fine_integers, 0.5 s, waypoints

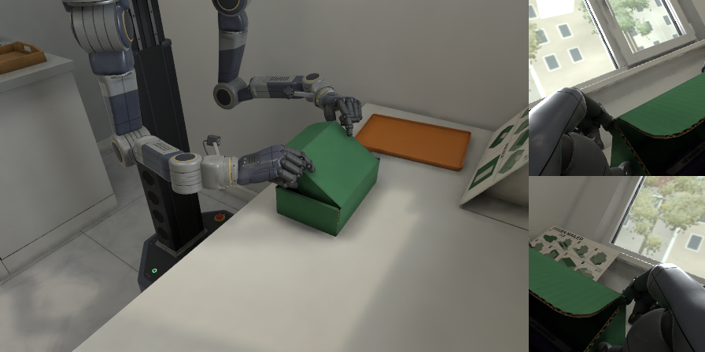R 517 -112 116, 54 58 -61, 58 27 77, 24, tips 15 20 124, 15 74 125, 6 44 74, -10 40 66, -21 39 60. L 514 93 117, 57 -55 -61, -59 25 -77, 17, tips 14 -25 123, 15 -71 126, 6 -43 69, -10 -41 61, -22 -40 55. Base. Camera 853 -662 565, -51 64 -57, 80 60 -4
51748,-11217,11595,12498,23189,12503,2386,1511,1972,12438,1489,7363,12487,645,4352,7411,-1042,3980,6625,-2144,3904,5996,51352,9307,11692,-12987,22753,-12348,1710,1376,-2495,12335,1518,-7062,12572,648,-4350,6856,-979,-4068,6111,-2157,-4006,5537,0,0,0

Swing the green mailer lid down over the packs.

51705,-14290,12868,12505,23179,12518,5188,1599,-95,12340,1499,9022,12497,637,4360,7466,-951,3980,6629,-2109,3890,6043,51342,9232,11643,-12993,22757,-12355,1894,1545,-2360,12441,1523,-7031,12503,648,-4350,7156,-975,-4069,6411,-2057,-3906,5737,-26,-24,-2
